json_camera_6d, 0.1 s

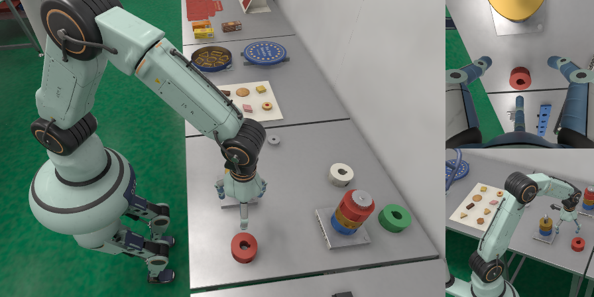R 51 151 699, 4 65 76, 88 34 -33, 103, tips 0 -60 147, 52 30 147, -51 30 147. Base. Camera 760, -4 -65 -76
{"arm": {"position": [0.051, 0.151, 0.699], "rotation": [0.469, -0.685, 0.558, 0.882, 0.335, -0.330], "gripper": 0.103, "thumb": [0.000, -0.060, 0.147], "index": [0.052, 0.030, 0.147], "middle": [-0.051, 0.030, 0.147]}, "base": [0.000, 0.000, 0.000]}

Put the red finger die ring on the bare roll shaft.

{"arm": {"position": [0.056, 0.201, 0.681], "rotation": [0.609, -0.613, 0.503, 0.792, 0.439, -0.423], "gripper": 0.108, "thumb": [0.000, -0.062, 0.147], "index": [0.054, 0.031, 0.147], "middle": [-0.054, 0.031, 0.147]}, "base": [0.000, 0.000, 0.000]}
